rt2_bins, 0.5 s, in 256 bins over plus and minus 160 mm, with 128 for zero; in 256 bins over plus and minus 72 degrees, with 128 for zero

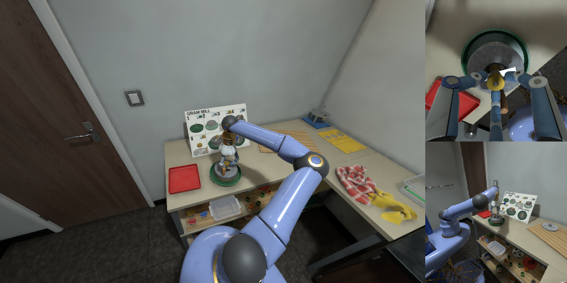R 448 -189 101, 0 0 -100, -100 3 0, 35, tips 0 -26 146, 22 13 145, -21 11 145. Base. Camera 17 113 682, 69 -35 -64, -45 -89 0

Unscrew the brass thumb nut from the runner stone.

0 128 129 143 128 128 92 183 128 126 129 130 129 129 126 128 128 128 128 128
